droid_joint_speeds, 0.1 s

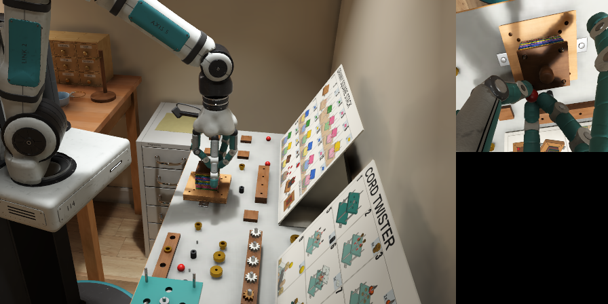R joints -28 2 124 0 53 -10, 415 190 98, 0 0 -100, 79 62 0, 10, tips 0 -13 146, 88 -29 145, 8 10 146, -8 11 147, -89 -29 145. Torso joints 540. Base. Camera 748 -686 658, -28 82 -49, 94 34 3

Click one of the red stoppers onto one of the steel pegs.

[0.01, 0.04, -0.01, 0.00, -0.03, -0.01, 1.00, 0.000, 0.000, 0.000, 0.000, 0.000, 0.000, 0.000, 0.000, 0.000, 0.000, 0.000, 0.000, 0.000, 0.000, 0.000, 0.000, 0.000, 0.000, 0.00]
